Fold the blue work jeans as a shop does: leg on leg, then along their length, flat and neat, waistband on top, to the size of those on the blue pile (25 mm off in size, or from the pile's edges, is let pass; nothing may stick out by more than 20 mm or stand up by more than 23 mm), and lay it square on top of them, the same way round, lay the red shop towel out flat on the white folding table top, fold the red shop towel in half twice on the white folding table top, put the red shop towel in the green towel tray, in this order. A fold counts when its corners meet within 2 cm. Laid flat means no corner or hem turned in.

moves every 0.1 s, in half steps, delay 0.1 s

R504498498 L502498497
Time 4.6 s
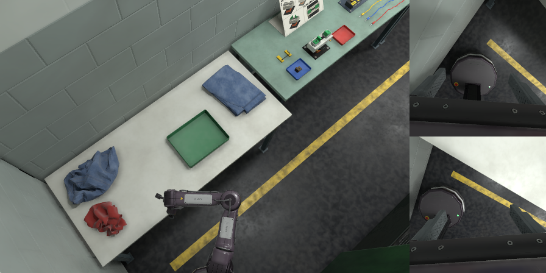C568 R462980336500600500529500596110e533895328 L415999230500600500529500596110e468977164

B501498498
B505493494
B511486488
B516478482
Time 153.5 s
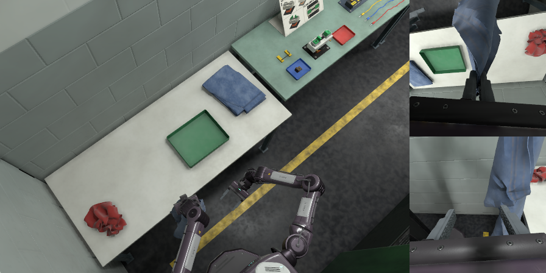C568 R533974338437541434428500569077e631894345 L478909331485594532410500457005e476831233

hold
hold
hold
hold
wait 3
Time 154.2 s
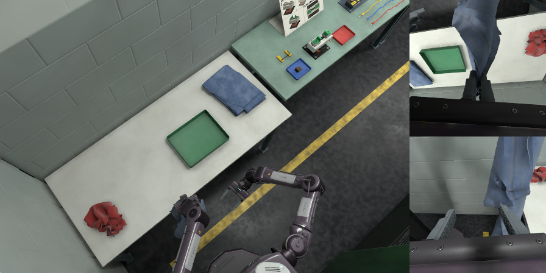C568 R533974338437541434428500569077e631894345 L478909331485594532410500457005e476831233

hold
hold
hold
hold
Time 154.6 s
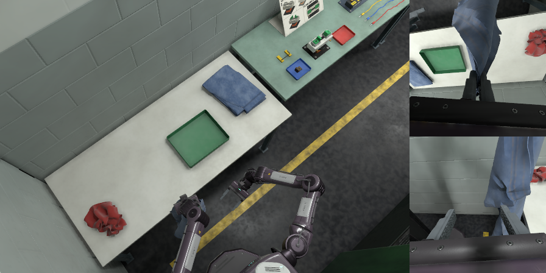C568 R533974338437541434428500569077e631894345 L478909331485594532410500457005e476831233

hold
hold
hold
hold
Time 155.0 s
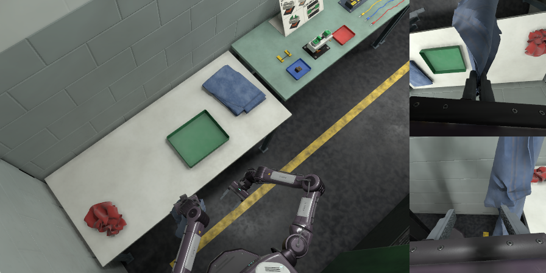C568 R533974338437541434428500569077e631894345 L478909331485594532410500457005e476831233

hold
hold
hold
hold
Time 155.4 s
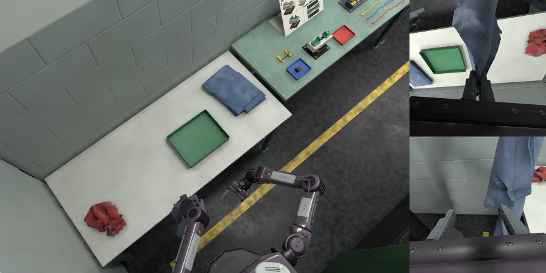C568 R533974338437541434428500569077e631894345 L478909331485594532410500457005e476831233

hold
hold
hold
hold
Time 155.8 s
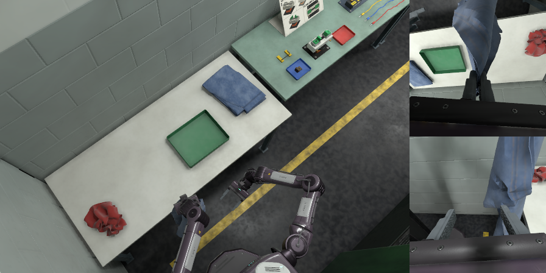C568 R533974338437541434428500569077e631894345 L478909331485594532410500457005e476831233

hold
hold
hold
hold
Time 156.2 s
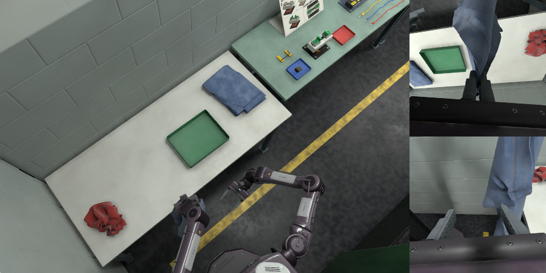C568 R533974338437541434428500569077e631894345 L478909331485594532410500457005e476831233

hold
hold
hold
hold
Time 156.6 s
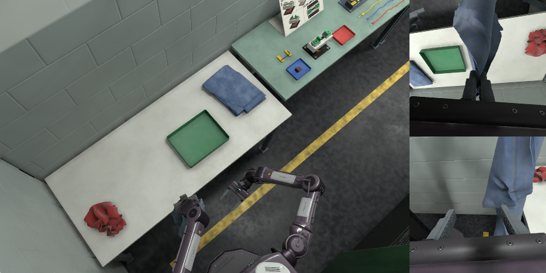C568 R533974338437541434428500569077e631894345 L478909331485594532410500457005e476831233

hold
hold
hold
hold
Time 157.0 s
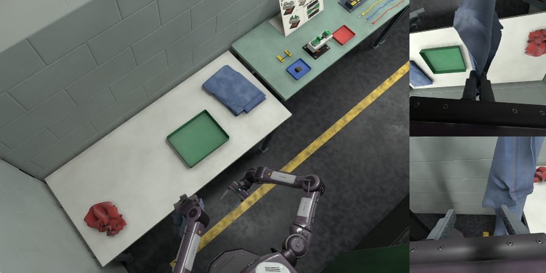C568 R533974338437541434428500569077e631894345 L478909331485594532410500457005e476831233

hold
hold
hold
hold
hold
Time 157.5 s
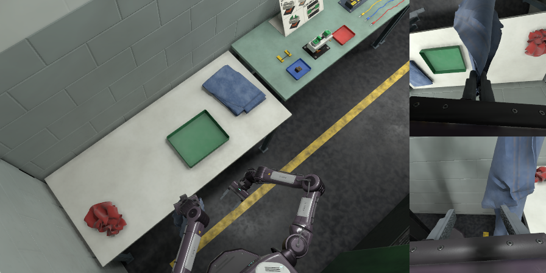C568 R533974338437541434428500569077e631894345 L478909331485594532410500457005e476831233

hold
hold
hold
hold
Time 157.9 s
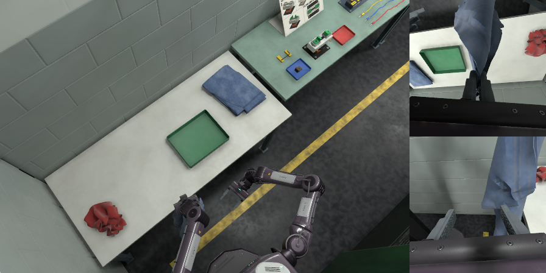C568 R533974338437541434428500569077e631894345 L478909331485594532410500457005e476831233

hold
hold
hold
hold
hold
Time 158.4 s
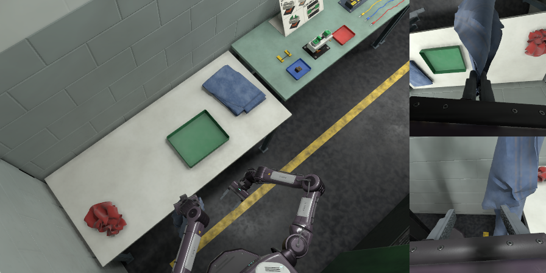C568 R533974338437541434428500569077e631894345 L478909331485594532410500457005e476831233

R501498496500500500489 L503496495500512500500
L505496496500524500500
R499498494 L506496495502526501500
L506496492502526501500
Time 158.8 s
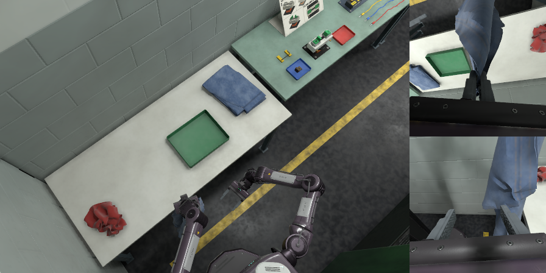C568 R533975338437541434428500569077e631894345 L479909331489593534405500470005e474832232

R499498494 L508494491500526500500
L509494494500524500500
R499498494500498500500 L508494496500524500500e501500498
L509494494500526500500
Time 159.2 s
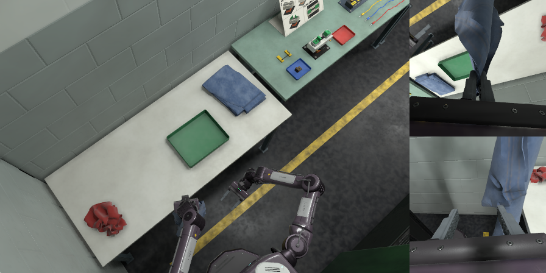C568 R533975338437541434428500569066e631894345 L480909331495594535401499487005e473832230

L507492493502526501500
L507494493502526501500
R499496494 L507494493501526498500
L507494493501526498500
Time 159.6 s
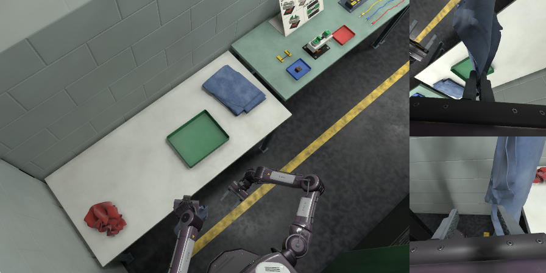C568 R532975338437541434427500569066e630894345 L482909331502593536400499507005e472832228

R498498496 L507494493500526500500
L507494493500524500500
L507494493500524500500
R499498494 L507494490500526500500
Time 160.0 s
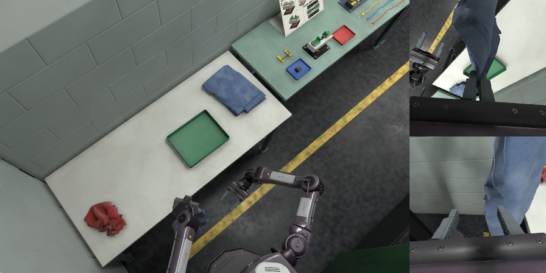C568 R532974338437541434427500569066e630894345 L483909330509594534404499529005e471832227

L507496490500526500500
R499498494502498501500 L506496495502526501500
R499498494 L506496495500526500500
L506494495501526498500
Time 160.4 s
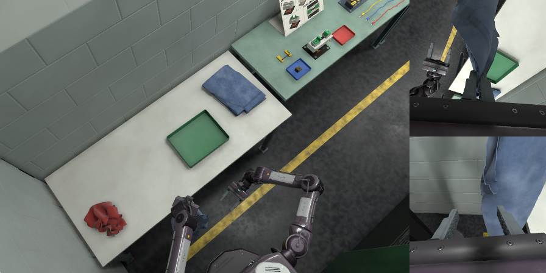C568 R532974337438541433427499568066e630894345 L485909330515594532411499545005e471832227

R501498496 L507494493501524498500e493510510
R500498493 L507494493500524500500
L507494493502526501500
L507496493502526501500
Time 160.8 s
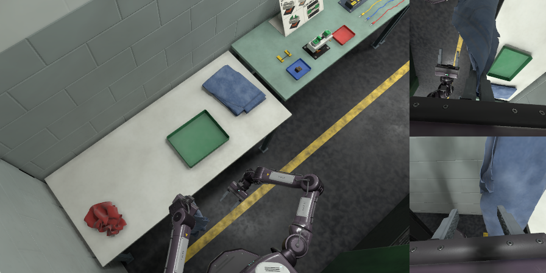C568 R532975337438541433427499568066e630894345 L486909329521594528421499562005e470833228

R501498496 L508496491500526500500
R499498494 L507496490500526500500
L506496492500526500500
L506496492500524500500
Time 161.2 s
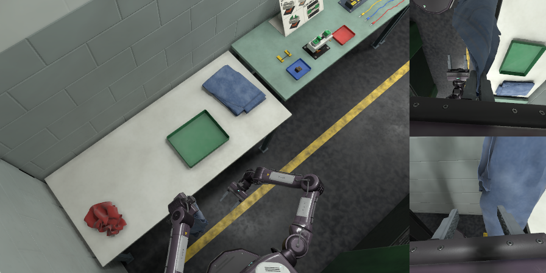C568 R531975336438541433427499568066e630894345 L488909329527594523437499578005e472833230

hold
L502494494501504498500
hold
L499494494500500500500
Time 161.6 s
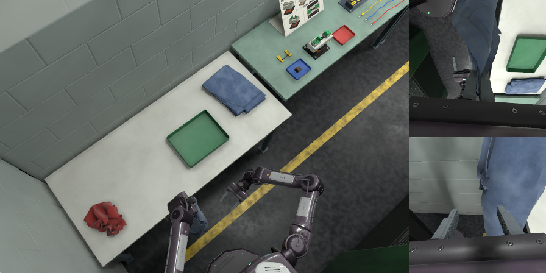C568 R531975337438541433427499568066e630894345 L489909328529593521443499582005e472833231

hold
L501496496
hold
hold
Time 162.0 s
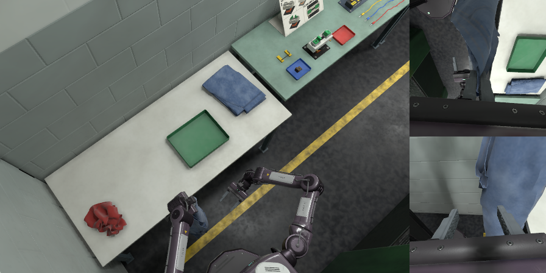C568 R531975337438541433427499568066e630894345 L489909328528594521442499582005e472833231

hold
hold
hold
hold
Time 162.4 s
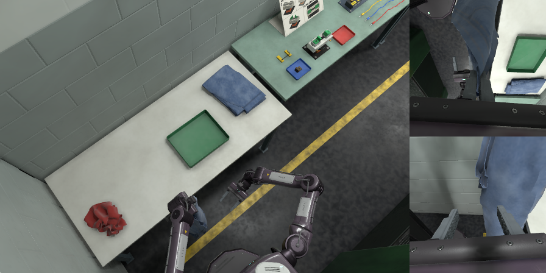C568 R531975336438541433427499568066e630894345 L489910328528594521442499582005e472833231

hold
hold
hold
hold
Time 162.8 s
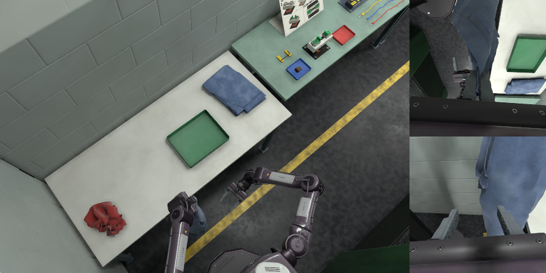C568 R531975336438541433427499568066e630894345 L489909328528594521442499582005e472833231

hold
hold
hold
hold
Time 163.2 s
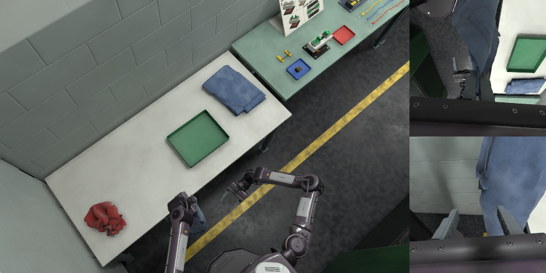C568 R531975336438541433427499568066e630894345 L489909328528594521442499582005e472833231

hold
hold
hold
hold
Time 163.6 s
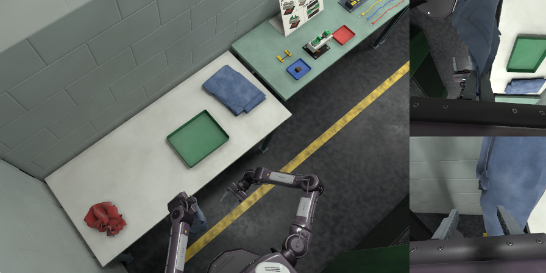C568 R531975336438541433427499568066e630894345 L489909328528594521442499582005e472833231

hold
hold
hold
hold
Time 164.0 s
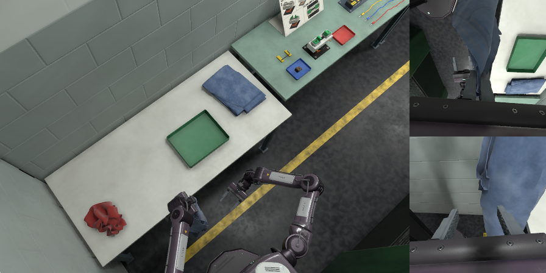C568 R531975336438541433427499568066e630894345 L489909328528594521442499582005e472833231

hold
hold
hold
hold
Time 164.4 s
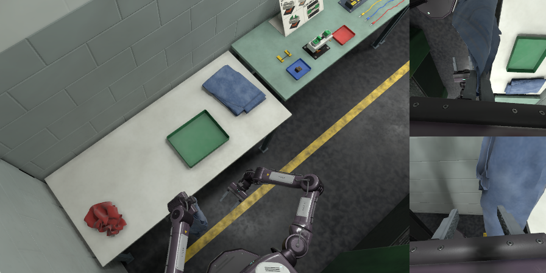C568 R531975336438541433427499568066e630894345 L489909328528594521442499582005e472833231

hold
hold
hold
hold
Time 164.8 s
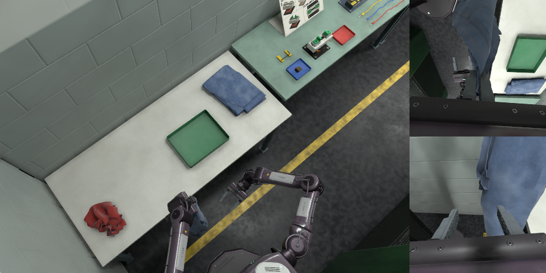C568 R531975336438541433427499568066e630894345 L489909328528594521442499582005e472833231

hold
hold
hold
hold
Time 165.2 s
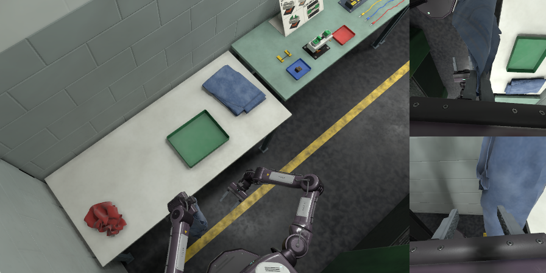C568 R531975336438541433427499568066e630894345 L489909328528594521442499582005e472833231

hold
hold
hold
hold
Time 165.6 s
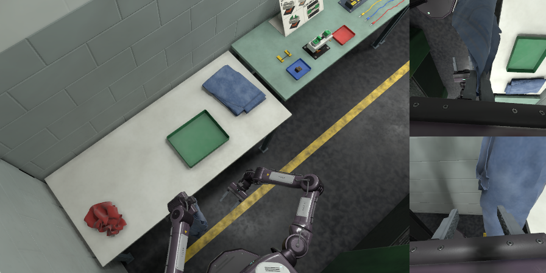C568 R531975336438541433427499568066e630894345 L489909328528594521442499582005e472833231

hold
hold
hold
hold
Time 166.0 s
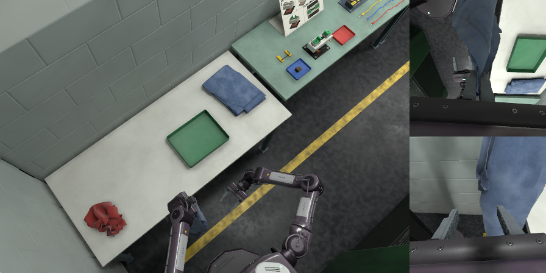C568 R531975336438541433427499568066e630894345 L489909328528594521442499582005e472833231

hold
hold
hold
hold
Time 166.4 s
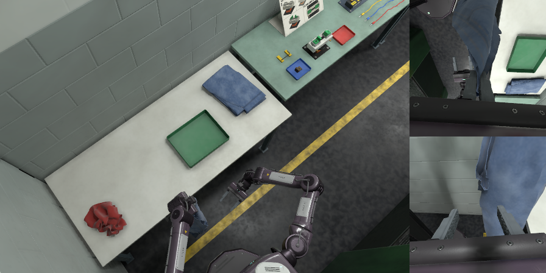C568 R531975336438541433427499568066e630894345 L489909328528594521442499582005e472833231

hold
hold
hold
hold
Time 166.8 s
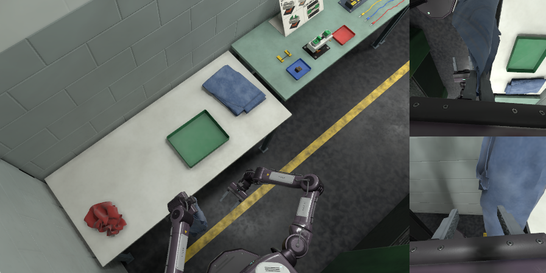C568 R531975336438541433427499568066e630894345 L489909328528594521442499582005e472833231

hold
hold
hold
hold
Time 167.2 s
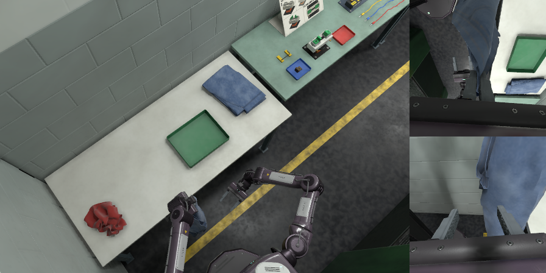C568 R531975336438541433427499568066e630894345 L489909328528594521442499582005e472833231

hold
hold
hold
hold
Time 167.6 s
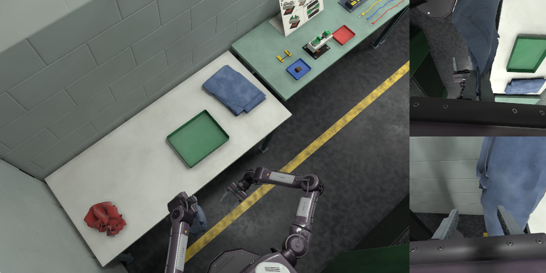C568 R531975336438541433427499568066e630894345 L489909328528594521442499582005e472833231

hold
hold
hold
hold
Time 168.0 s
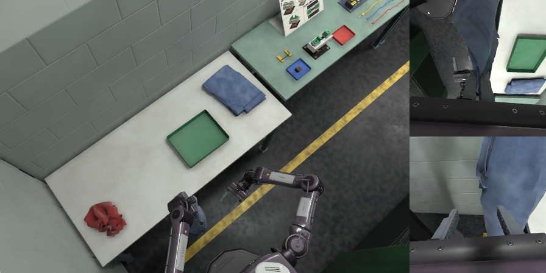C568 R531975336438541433427499568066e630894345 L489909328528594521442499582005e472833231

hold
hold
hold
hold
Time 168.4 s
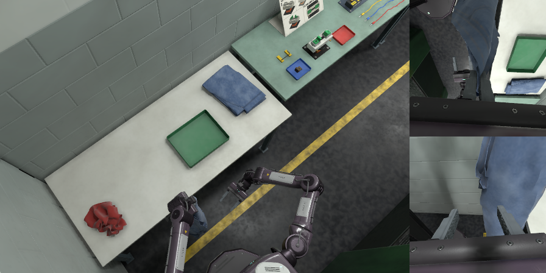C568 R531975336438541433427499568066e630894345 L489909328528594521442499582005e472833231

hold
hold
hold
hold
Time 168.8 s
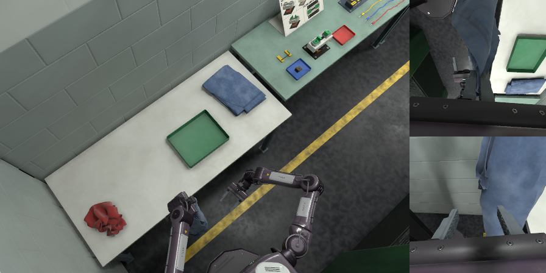C568 R531975336438541433427499568066e630894345 L489909328528594521442499582005e472833231

hold
hold
hold
hold
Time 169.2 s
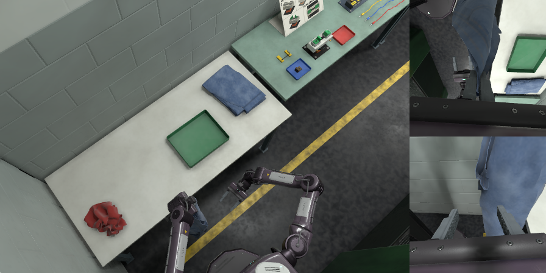C568 R531975336438541433427499568066e630894345 L489909328528594521442499582005e472833231

hold
hold
hold
hold
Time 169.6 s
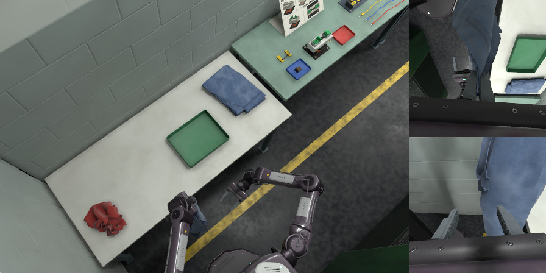C568 R531975336438541433427499568066e630894345 L489909328528594521442499582005e472833231

hold
hold
hold
hold
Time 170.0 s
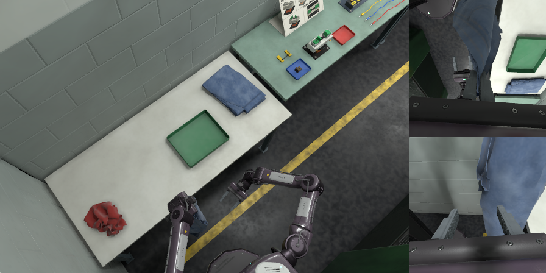C568 R531975336438541433427499568066e630894345 L489909328528594521442499582005e472833231

hold
hold
hold
hold
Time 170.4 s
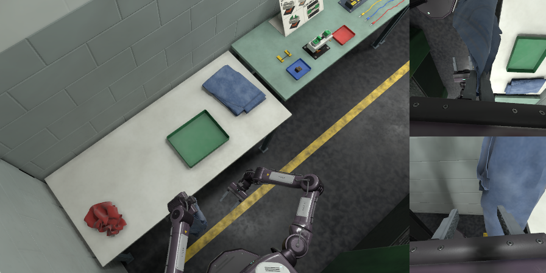C568 R531975336438541433427499568066e630894345 L489909328528594521442499582005e472833231

hold
hold
hold
hold
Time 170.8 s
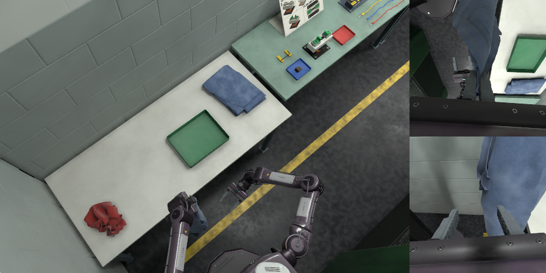C568 R531975336438541433427499568066e630894345 L489909328528594521442499582005e472833231

hold
hold
hold
hold
